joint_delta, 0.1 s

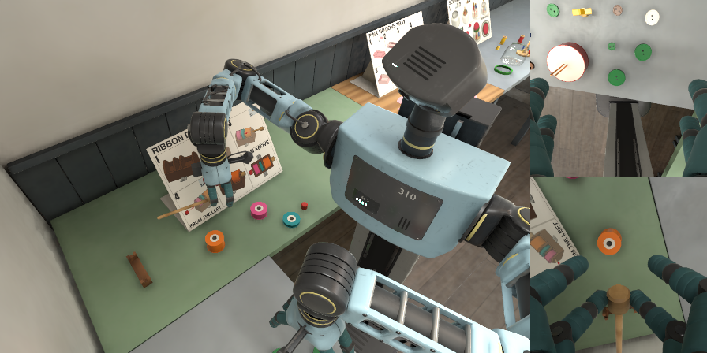R joints 49 100 -29 135 108 -102 -20, 307 -347 267, -1 -4 -100, 51 86 -4, 48, tips 19 -33 131, 19 32 131, -19 16 134, -19 -17 134. L joints 103 22 -80 91 -78 105 -19, 449 44 311, 0 0 -100, 0 -100 0, 112, tips 19 66 131, 19 -66 131, -19 -66 131, -19 66 131. Torso joints 680. Base. Camera 645 124 922, -51 -47 -72, -67 74 -1

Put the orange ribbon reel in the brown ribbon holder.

R550562482527559519274501t500500500i500500500m500488496r500513496 B500500500
